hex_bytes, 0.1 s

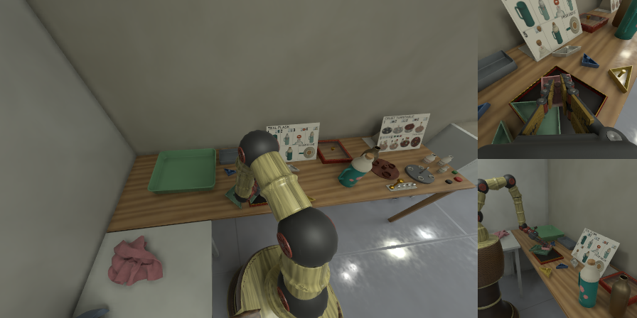R 164 870 575, 52 55 66, 78 0 -62, 14. Base. Camera 1779, 0 75 66, 100 0 0

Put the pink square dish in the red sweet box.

80C87E8BD7CE7FC81FFFD800800800
